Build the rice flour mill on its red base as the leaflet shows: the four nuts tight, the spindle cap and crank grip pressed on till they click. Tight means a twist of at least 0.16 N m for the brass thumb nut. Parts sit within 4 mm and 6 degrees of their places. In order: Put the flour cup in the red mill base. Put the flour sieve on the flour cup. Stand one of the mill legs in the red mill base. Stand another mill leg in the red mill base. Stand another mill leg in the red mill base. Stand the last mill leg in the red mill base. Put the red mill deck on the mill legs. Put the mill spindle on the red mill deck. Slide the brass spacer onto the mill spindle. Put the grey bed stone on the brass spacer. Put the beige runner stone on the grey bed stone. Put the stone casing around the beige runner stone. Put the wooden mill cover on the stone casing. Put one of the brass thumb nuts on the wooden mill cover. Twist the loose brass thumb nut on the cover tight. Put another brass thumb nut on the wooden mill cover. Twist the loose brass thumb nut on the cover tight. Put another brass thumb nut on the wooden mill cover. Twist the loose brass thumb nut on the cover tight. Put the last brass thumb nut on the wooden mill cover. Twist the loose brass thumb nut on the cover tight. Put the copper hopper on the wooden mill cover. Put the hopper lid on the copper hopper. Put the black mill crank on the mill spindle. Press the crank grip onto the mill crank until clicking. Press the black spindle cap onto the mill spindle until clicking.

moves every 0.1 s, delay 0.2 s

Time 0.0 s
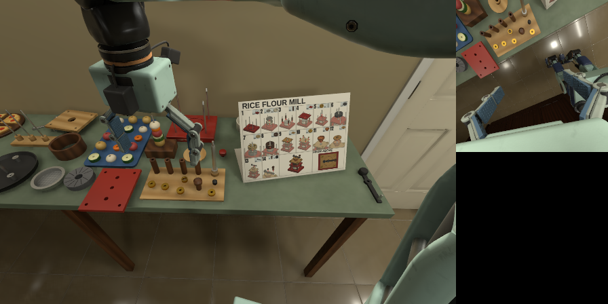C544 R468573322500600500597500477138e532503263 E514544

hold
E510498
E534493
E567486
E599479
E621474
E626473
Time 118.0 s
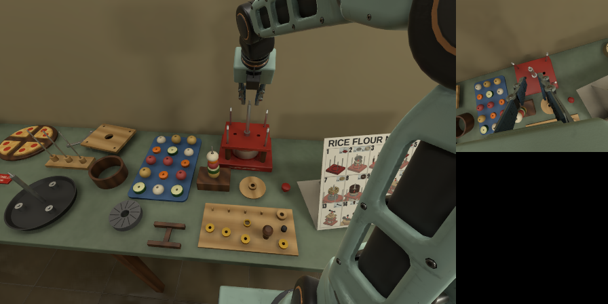C546 R520587392505588548599499490030e540504277 E504546

R500483500e500480501
R500489501e500483502
hold
hold
hold
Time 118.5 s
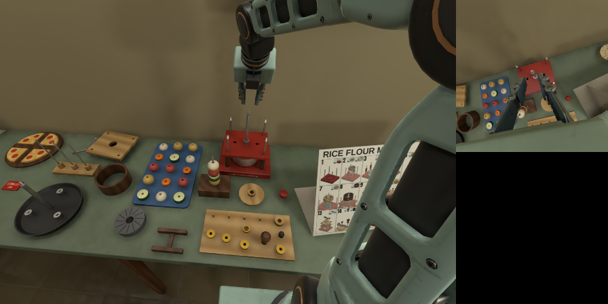C546 R520587392505588548599499490030e540504277 E504546

hold
hold
R500507493498500500500
R500515486495500500500
R499524477492499500500
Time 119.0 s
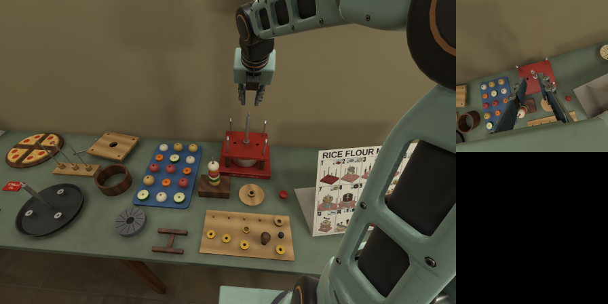C546 R520588392505588548599499490030e540504278 E504546

R499532470490499501508
R499540463487499501500
R499544460485499501500
R498545459485499501500
R498546457485499501500
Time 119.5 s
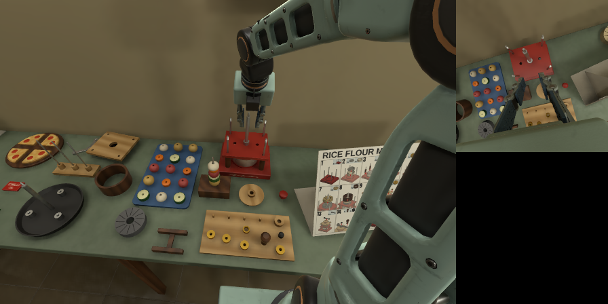C546 R519603378504594533600499491038e540504278 E504546

R498545457485499501500
R499545457484499501506
R499546457484499502500
R499546457485498502500e511513529
R499544458485498501500e511516532
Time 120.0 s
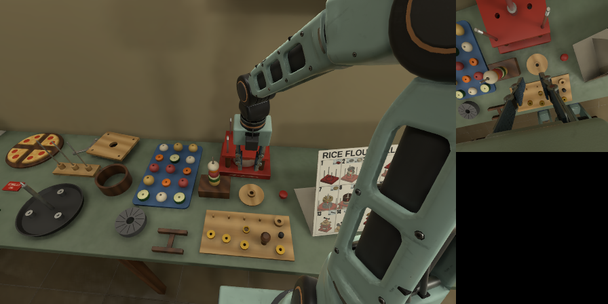C546 R518628355502600506600498493038e542506285 E504546

R499544458485499501500e509519535
R498541462486499501500
R499533469489500501500
R499524476492500501500
R500515484495499500500
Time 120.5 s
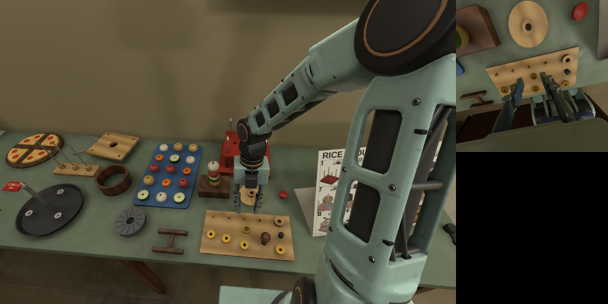C546 R518653332499598478600500496044e547515303 E504546

R500507493498499500500
hold
R500500500
hold
R500501500
